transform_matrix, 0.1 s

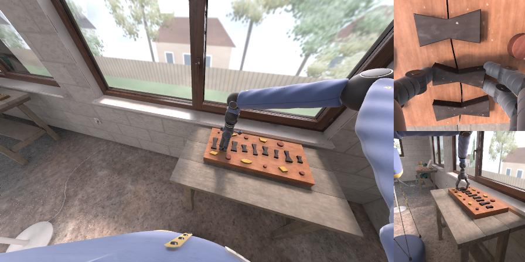R 763 6 65, 0 1 -100, -99 11 0, 73, tips 0 -49 176, 15 46 178, -15 46 178. Base. Camera 136 20 792, 67 21 -71, 29 -96 0
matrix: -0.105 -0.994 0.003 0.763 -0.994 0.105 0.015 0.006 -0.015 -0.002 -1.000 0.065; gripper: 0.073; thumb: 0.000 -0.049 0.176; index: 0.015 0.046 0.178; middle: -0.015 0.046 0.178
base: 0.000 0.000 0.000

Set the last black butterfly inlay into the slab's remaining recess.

matrix: -0.104 -0.995 0.004 0.763 -0.995 0.104 0.012 0.007 -0.012 -0.003 -1.000 0.064; gripper: 0.074; thumb: 0.000 -0.051 0.177; index: 0.015 0.047 0.178; middle: -0.015 0.047 0.178
